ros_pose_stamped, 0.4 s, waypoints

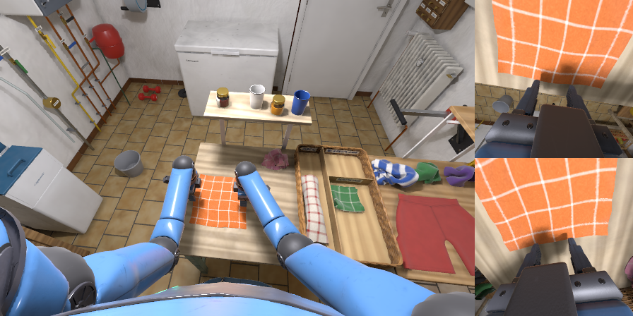R 504 17 56, 0 0 -100, 100 0 0, 56. L 506 248 56, 0 0 -100, -100 0 0, 56. Base. Head 6 54. Camera 102 7 917, 58 6 -81, 10 -99 0
right_pose: {position: {x: 0.5040, y: 0.0169, z: 0.0561}, orientation: {x: 0.706, y: 0.708, z: -0.001, w: 0.002}}
right_gripper: {position: 0.0563}
left_pose: {position: {x: 0.5063, y: 0.2483, z: 0.0559}, orientation: {x: 0.708, y: -0.706, z: 0.000, w: 0.002}}
left_gripper: {position: 0.0558}
base: {forward: 0.0000, left: 0.0000, turn_left: 0.000}
head: {pan: 0.100, tilt: 0.946}

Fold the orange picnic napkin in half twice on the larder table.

right_pose: {position: {x: 0.5073, y: 0.0163, z: 0.0144}, orientation: {x: 0.706, y: 0.708, z: -0.001, w: 0.002}}
left_pose: {position: {x: 0.5122, y: 0.2469, z: 0.0129}, orientation: {x: 0.708, y: -0.706, z: 0.000, w: 0.001}}
